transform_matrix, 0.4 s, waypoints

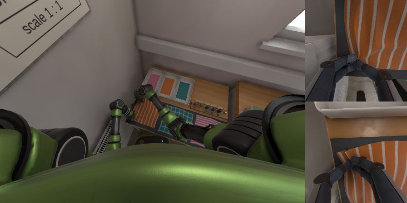R 493 84 17, -1 -2 -100, -33 -94 2, 0, tips 0 -16 144, 12 -3 145, -12 -3 145. L 329 159 17, 0 0 -100, -40 -92 0, 0, tips 0 4 141, 12 -7 144, -12 -6 144. Base. Head -3 66. Camera 92 -2 877, 40 -2 -91, -5 -100 0
right matrix: 0.944 -0.329 -0.005 0.493 -0.329 -0.944 -0.020 0.084 0.002 0.020 -1.000 0.017; gripper: 0.000; thumb: 0.000 -0.016 0.144; index: 0.012 -0.003 0.145; middle: -0.012 -0.003 0.145
left matrix: 0.919 -0.395 -0.002 0.329 -0.395 -0.919 0.001 0.159 -0.002 0.000 -1.000 0.017; gripper: 0.000; thumb: 0.000 0.004 0.141; index: 0.012 -0.007 0.144; middle: -0.012 -0.006 0.144
base: 0.000 0.000 0.000
head: -0.054 1.152

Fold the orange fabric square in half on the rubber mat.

right matrix: 0.941 -0.338 -0.007 0.491 -0.338 -0.941 -0.012 0.080 -0.003 0.014 -1.000 0.031; thumb: 0.000 -0.015 0.144; index: 0.012 -0.005 0.144; middle: -0.012 -0.003 0.144
left matrix: 0.916 -0.401 0.008 0.328 -0.401 -0.916 -0.002 0.154 0.008 -0.001 -1.000 0.031; thumb: 0.000 -0.010 0.134; index: 0.012 0.005 0.138; middle: -0.012 0.006 0.138
head: -0.063 1.134
